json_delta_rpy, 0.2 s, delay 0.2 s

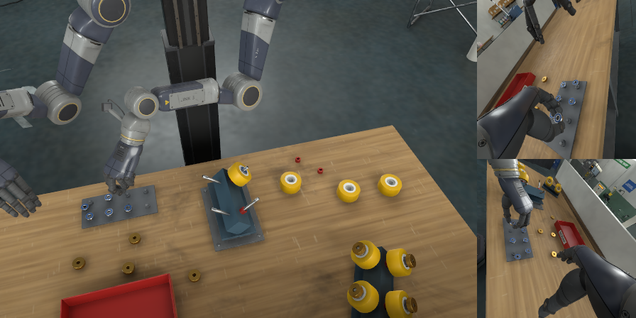R 389 -492 153, 0 1 -100, 71 70 0, 96, tips 15 -12 123, 21 106 124, 4 106 125, -13 107 122, -28 104 102. L 348 -266 61, 0 -1 -100, -70 71 -1, 15, tips 15 -32 124, 23 -61 125, 6 -63 125, -10 -42 57, -22 -41 51. Base. Camera 1010 -122 870, -63 16 -76, 25 97 0

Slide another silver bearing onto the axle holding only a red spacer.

{"left": {"position": {"x": 6.8, "y": 14.5, "z": 28.1}, "rotation": {"roll": -1.4, "pitch": 0.8, "yaw": 1.5}, "grip": 0.00}}
